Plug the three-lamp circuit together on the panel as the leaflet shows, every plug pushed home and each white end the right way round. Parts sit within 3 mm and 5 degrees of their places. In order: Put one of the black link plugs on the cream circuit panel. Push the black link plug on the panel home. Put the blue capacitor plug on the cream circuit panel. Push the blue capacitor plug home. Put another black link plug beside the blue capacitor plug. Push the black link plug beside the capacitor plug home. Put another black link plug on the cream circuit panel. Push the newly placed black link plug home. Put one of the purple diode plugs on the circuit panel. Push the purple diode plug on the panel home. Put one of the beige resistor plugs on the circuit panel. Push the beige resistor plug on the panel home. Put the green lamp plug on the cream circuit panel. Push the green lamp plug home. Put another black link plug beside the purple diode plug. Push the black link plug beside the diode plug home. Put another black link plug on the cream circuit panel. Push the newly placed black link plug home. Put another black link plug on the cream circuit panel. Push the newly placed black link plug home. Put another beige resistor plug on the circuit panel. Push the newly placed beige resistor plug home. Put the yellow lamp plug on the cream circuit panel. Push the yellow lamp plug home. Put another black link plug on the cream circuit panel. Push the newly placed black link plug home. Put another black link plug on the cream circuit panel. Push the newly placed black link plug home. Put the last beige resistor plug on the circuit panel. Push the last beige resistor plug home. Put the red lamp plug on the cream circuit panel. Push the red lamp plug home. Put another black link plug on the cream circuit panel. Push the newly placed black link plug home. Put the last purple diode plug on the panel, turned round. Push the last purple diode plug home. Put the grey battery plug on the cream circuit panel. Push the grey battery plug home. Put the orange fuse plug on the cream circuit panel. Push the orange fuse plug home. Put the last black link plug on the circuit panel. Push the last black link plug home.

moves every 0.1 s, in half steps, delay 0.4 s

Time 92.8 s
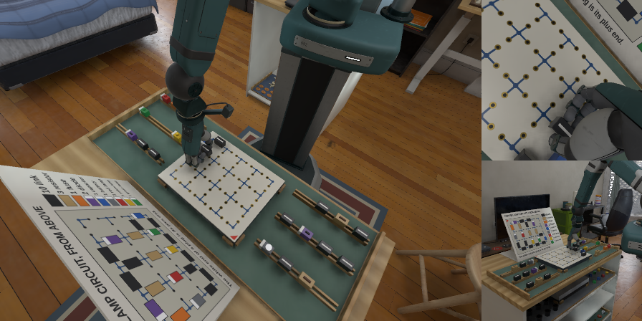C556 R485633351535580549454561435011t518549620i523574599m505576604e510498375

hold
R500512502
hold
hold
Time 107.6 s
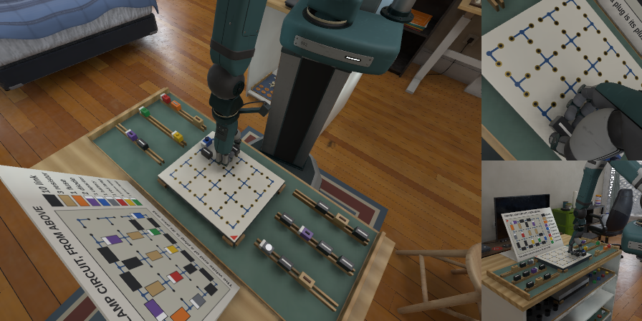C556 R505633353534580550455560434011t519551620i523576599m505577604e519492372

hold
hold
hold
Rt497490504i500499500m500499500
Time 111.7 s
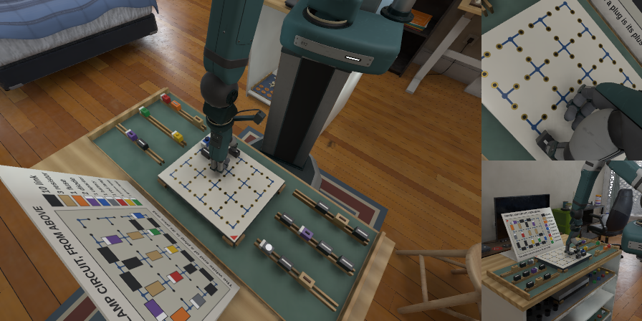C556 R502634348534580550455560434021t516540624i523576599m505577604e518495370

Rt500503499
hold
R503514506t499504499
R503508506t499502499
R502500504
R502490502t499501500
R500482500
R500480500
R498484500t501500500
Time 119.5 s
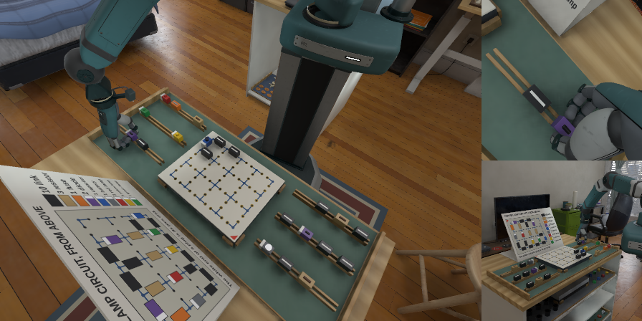C556 R426640368534580550454560435011t518552619i523577599m505579604e486530390

R500486500
R500484500
R500482498
R502480498
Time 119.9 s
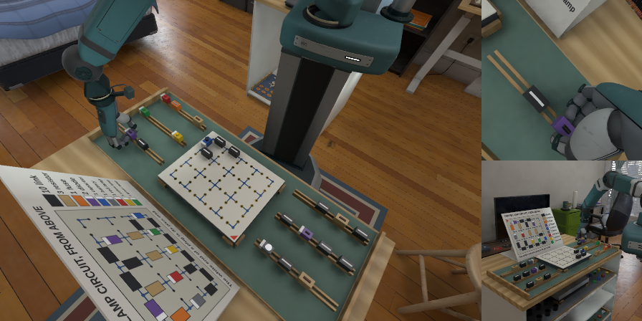C556 R426636368534580550454560435011t518552619i523577599m505579604e486528390

R505480495500496500500
R505480493500494500500
R509484491500492500500
R513486490500488498500
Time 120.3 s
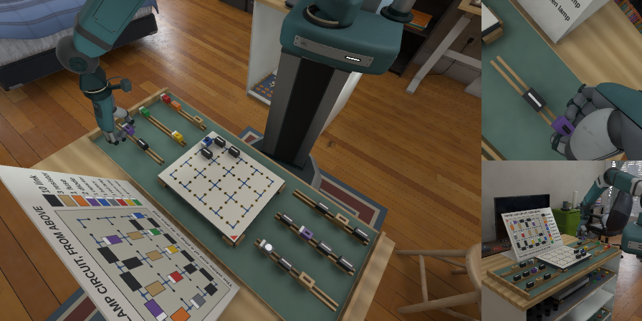C556 R427631368534580550455560434011t518552619i523577599m505579604e487524390

R518492486500484498500
R522498483500480500500
R526500479500476500500
R529502476500474500500
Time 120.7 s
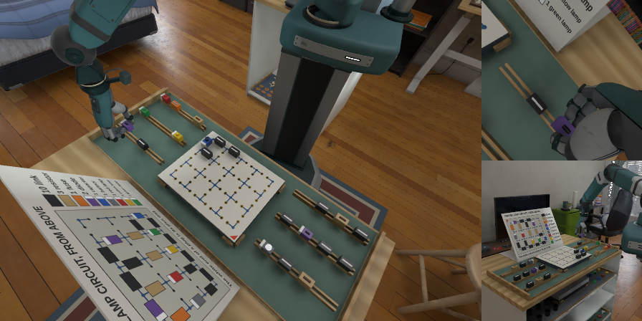C556 R429626366530580553460560431011t518552619i523577599m505579604e489519389

R531506474500472500500
R535510473500470500500
R535510471500468500500
R537508471500468498500
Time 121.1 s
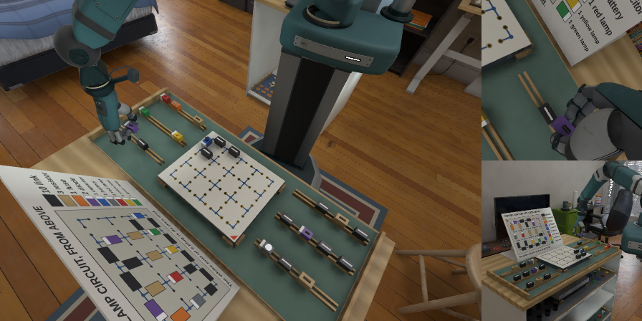C556 R434624362521580557472560425011t518552619i523577599m505579604e492515386

R537506471500468500500
R537506471500468500500
R535508471500468498500
R533508472500468500500
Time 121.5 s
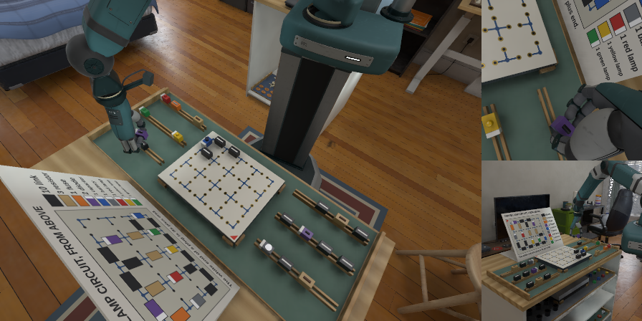C556 R442624355505580560493560421011t518552619i523577599m505579604e496511382

R535508473500466500500
R535508475500466500500
R535508473500468500500
R535508473500468498500
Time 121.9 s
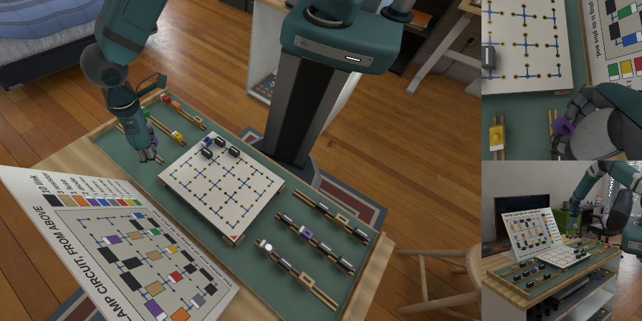C556 R448624350492580560511560421011t518552619i523577599m505579604e501508378

R535508473500468498500
R535508473500468500500
R535508473500468500500
R535508473500468500500
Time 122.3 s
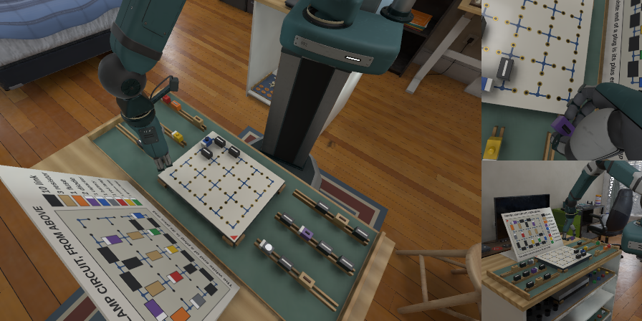C556 R455624344477580556531560426011t518552619i523577599m505579604e505505374

R533508476500470500500
R531508476500472500500
R528508478500474500500
R524508481500476500500
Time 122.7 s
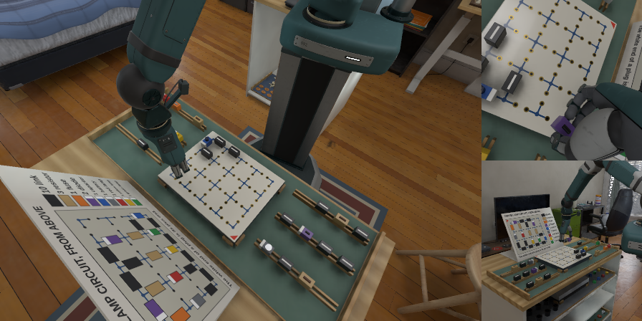C556 R463624337462580547550560438011t518552619i523577599m505579604e510503370

R518508486500480500500
R517508488500484500500
R513508490500488500500
R509510493500490500500
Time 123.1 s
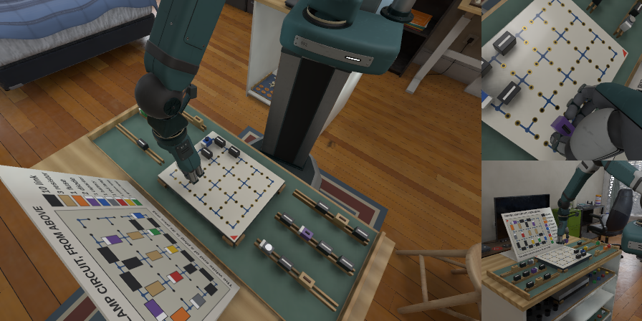C556 R468624333454580540560560447011t518552619i523577599m505579604e514502368

R507518495500494500500
R506524497500496500500
R502530498
R498534498
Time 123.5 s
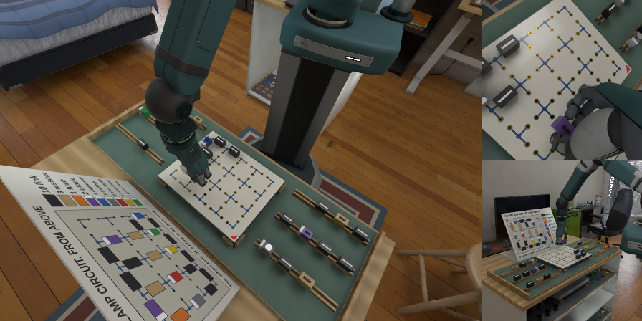C556 R471625330450580535565560454011t518552619i523577599m505579604e516501366

R500534500
R502530502
R502520502
R500512500
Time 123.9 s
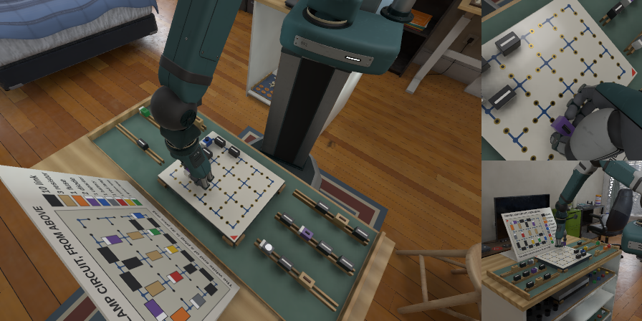C556 R472629330450580534566560455011t518552619i523577599m505579604e515504365

hold
hold
R500508500
hold
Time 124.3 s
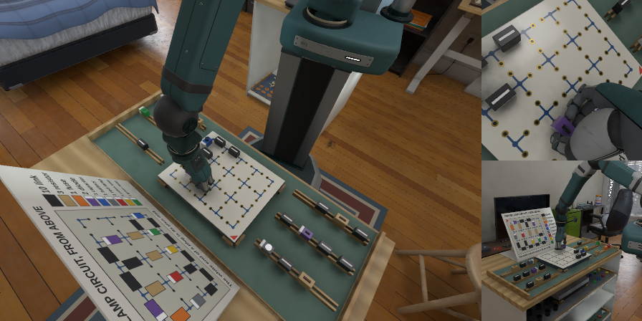C556 R472632330450580534566560455011t518552619i523577599m505579604e514506364

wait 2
R500508498500502500500
R502510498
hold
R500512500
R500512500
R500514500
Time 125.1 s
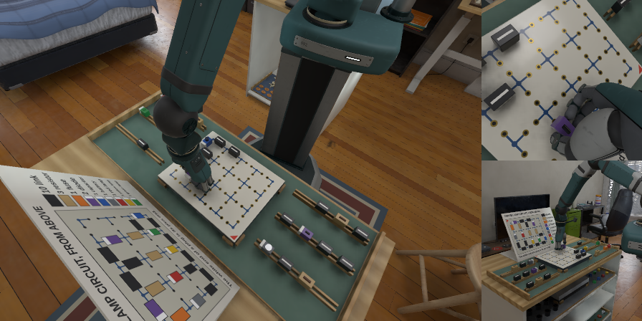C556 R472633329450580534565560454011t518552619i523577599m505579604e514506364

R500514500
R498512500
R498510500
R500510500
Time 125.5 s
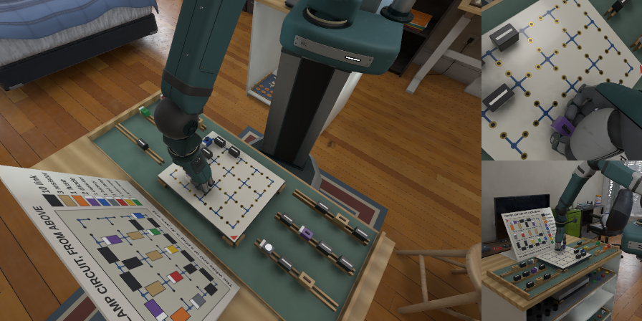C556 R472634329450580534565560454011t518552619i523577599m505579604e514507363

hold
R500510500
hold
hold
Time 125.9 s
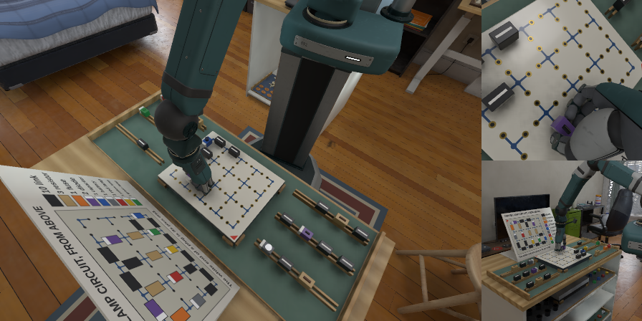C556 R472634329450580534565560454011t518552619i523577599m505579604e514508363

Rt499491504i500499500m500499500
Rt499490504i500499500m500499500
Rt499490504i500501500m500501500
Ri500501500m500501500
Rt499500500
Rt500502499
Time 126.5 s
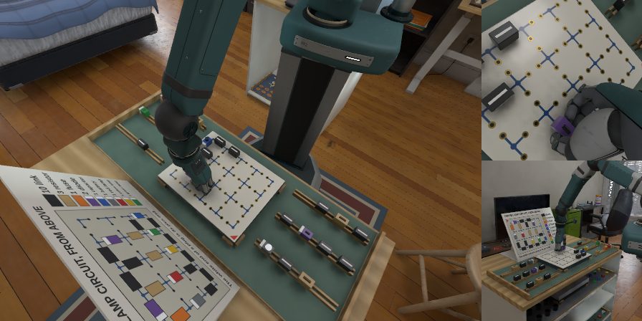C556 R472634329450580534565560454014t517548621i523576599m505578604e514508363

hold
hold
Rt500501500
hold
hold
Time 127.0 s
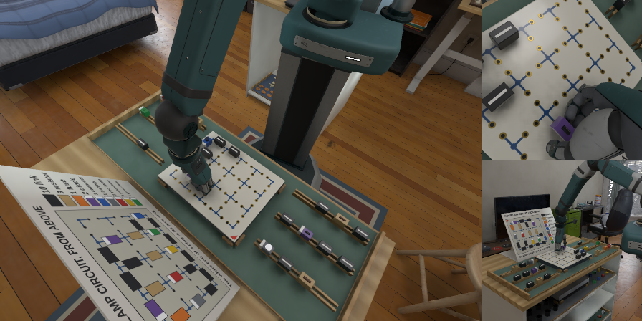C556 R472634329450580534565560454019t516544623i523577599m505578604e514508363

R500506500
R502502500
R500494500
R500486498t500501500
R504486498
R509492495
R513498490
R517504488
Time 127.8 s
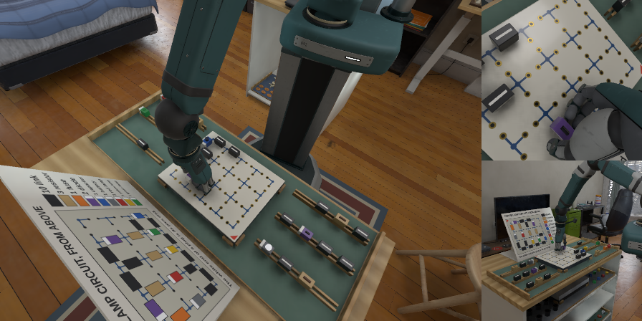C556 R472632329450580534565560454019t517544623i523577599m505579604e514506364

R515508488t500501500
R511508489
R505510495
R502512500
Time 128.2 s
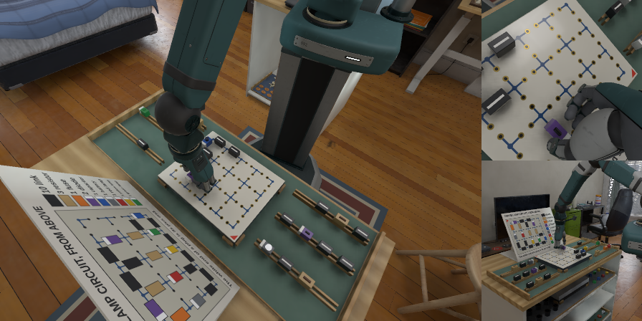C556 R474629328450580534565560454018t517545623i523577599m505579604e517504363

R500514502
R498516500
R498520500t499499500
R500522502t499497500
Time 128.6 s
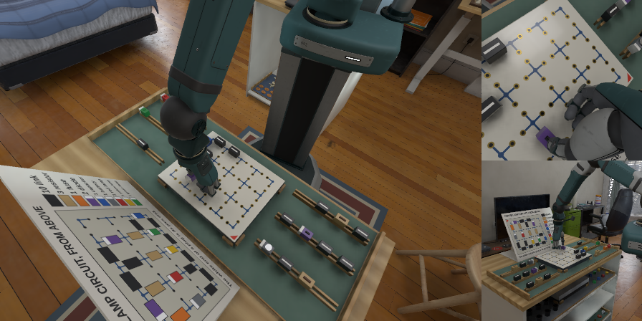C556 R476630326450580534565560454017t517546623i523577599m505579604e517504362

R502522502t498496500
R502522500t499498500
R502524500t499500500
R500524502t501502500
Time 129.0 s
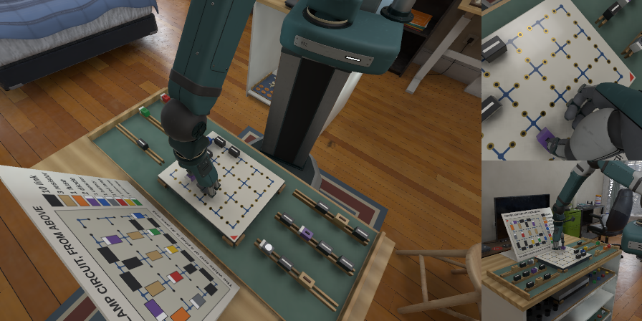C556 R476632326450580534565560454020t516543623i523577599m505579604e517506362

R498524502
R496524502t502503499
Rt502504499
Rt502504499
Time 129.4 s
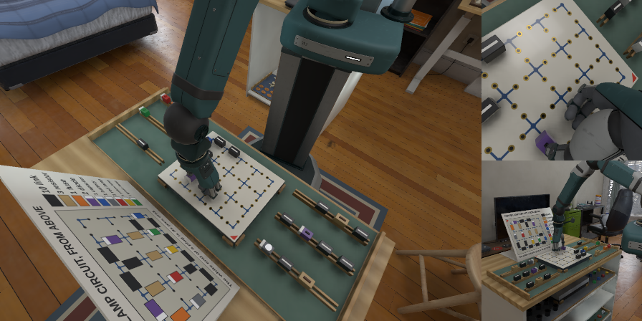C556 R477633326450580534565561454025t515538624i523577599m505579604e517506361

Rt502502500
hold
Rt501503500
R497522504t500504499
R499520504t499504499
R499518504
R498514502t499504499
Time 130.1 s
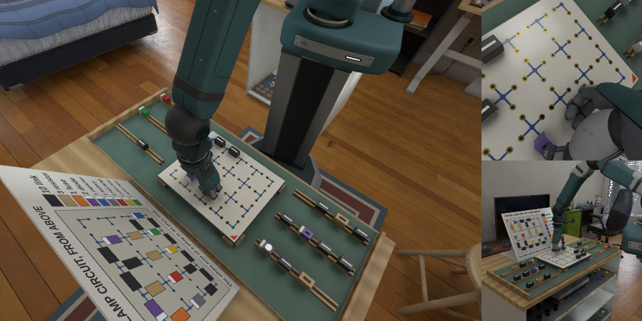C556 R477633325450580534565561454028t516535624i523577599m505579604e517506361

R500514502
R500514500
hold
Rt501503500
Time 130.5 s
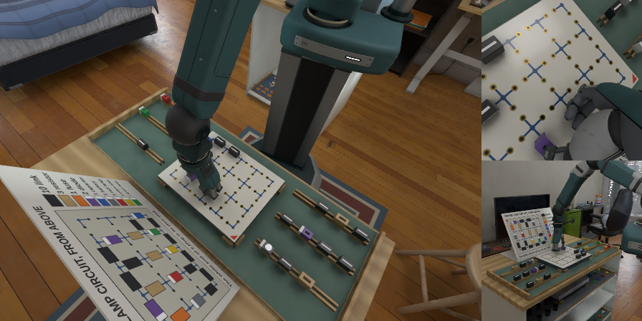C556 R477633326450580534565561454027t515536624i523577599m505579604e517506361

hold
Rt502503500
hold
R498514502
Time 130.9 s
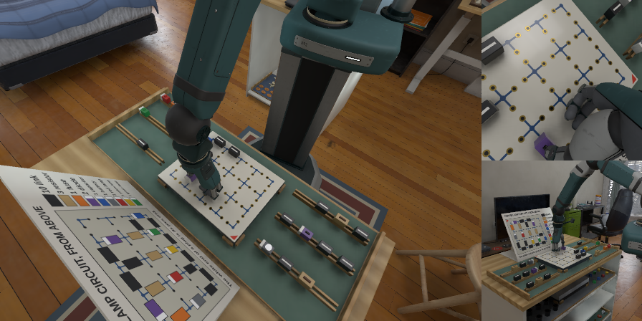C556 R477633325450580534565561454027t515536624i523577599m505579604e517506361

R500514502
R502514502
R504514500
Rt500503499
R502514502
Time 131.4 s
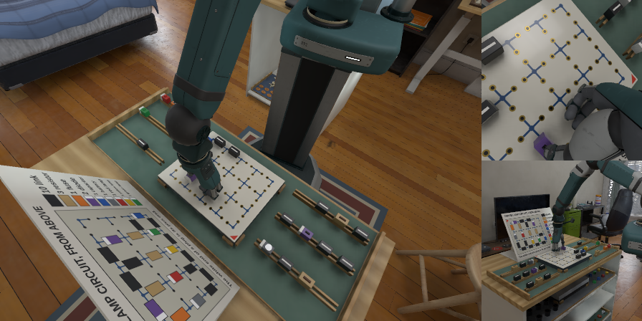C556 R478632325450580534565561454026t516537624i523577599m505579604e517506361

hold
Rt500503499
hold
hold
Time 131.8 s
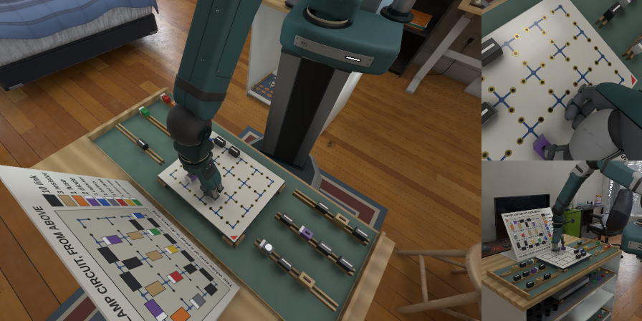C556 R478633325450580534565560454027t515536624i523577599m505579604e518506361

hold
R500514502
R500516502
R500518500
R500520500
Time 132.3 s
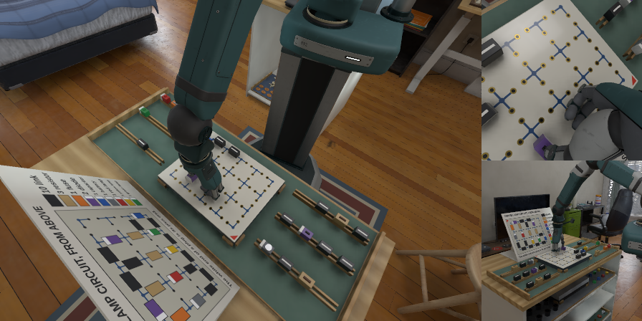C556 R478633325450580534565560454026t515536624i523577599m505579604e518506361

R498520500t501503500
R498520500
R498522502t502504499
R498522502
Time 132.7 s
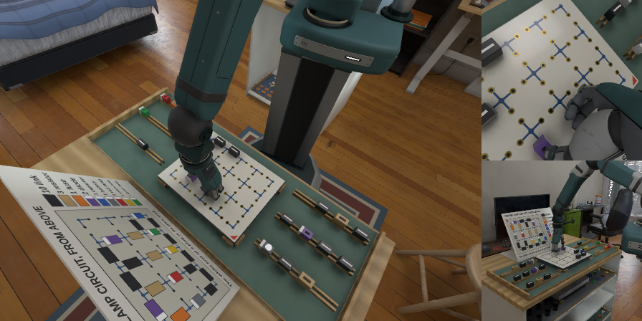C556 R478633325450580534565561454028t515535624i523577599m505579604e517506361

hold
hold
hold
R498514502t500504499
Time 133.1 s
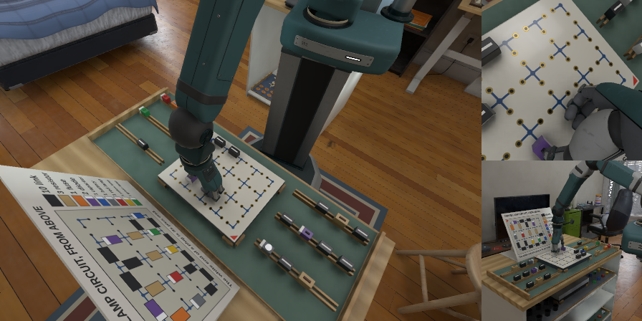C556 R478634325450580534565561454028t515535624i523577599m505579604e517507360

R500510502
R500500504
R500488502t500503500
R500476502t500502500
R502470500
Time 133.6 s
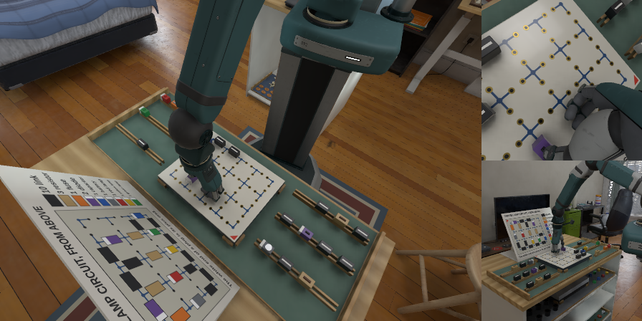C556 R478634325450580534565560454027t515536624i523577599m505579604e517507360

R500472498
R500480500
R498490500
R498500500
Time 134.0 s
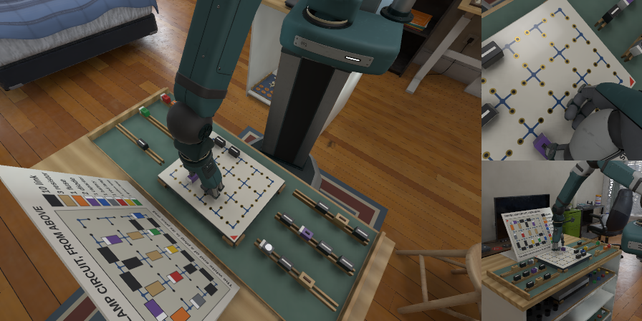C556 R479628325450580534565560454024t515539624i523577599m505579604e519503362

hold
hold
Rt514505499i500497499m500497499
R500508500500502500500t537519491i499492501m500493501
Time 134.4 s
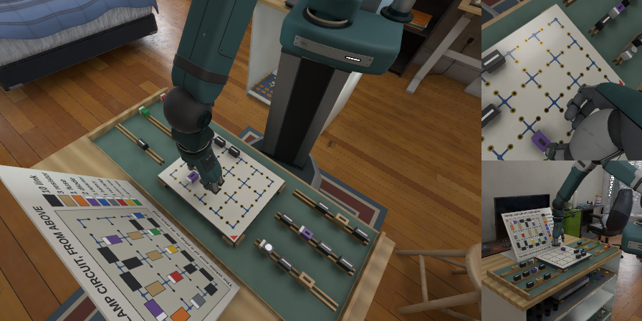C556 R478624325450580534565560454024t515539624i523577599m505579604e520500364

R500508502t547534477i499493501
R500508504500504500500t536545463
R499508508500508500500t515540464
R497508510500510500500t502525476
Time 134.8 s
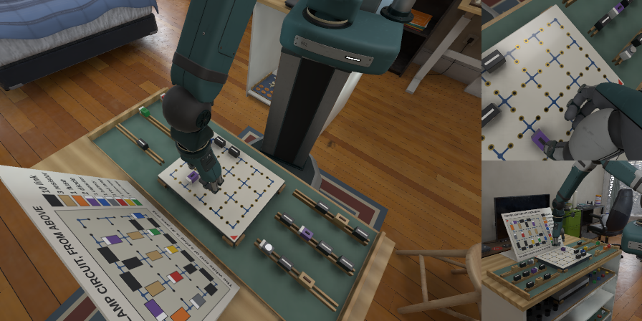C556 R478624325450580534565560454015t531544623i523574598m505576604e520500364

R496508515500512500500t495512489
R496508519500514500500t496504498
R497508523500518500500t497501500
R497508527500522500500
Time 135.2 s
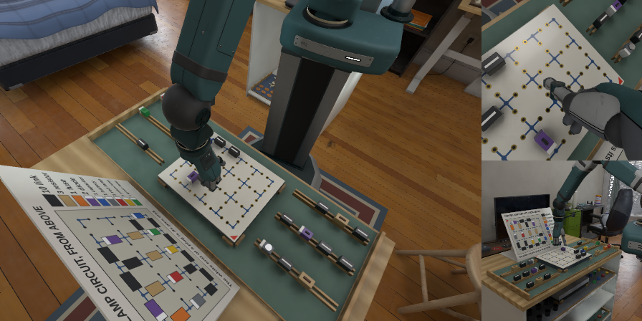C556 R478624327452580537563560451000t568592583i522569599m505572605e519499364

R498506531500526500500
R496506535500528500500
R495508537500530500500
R497510539500530500500
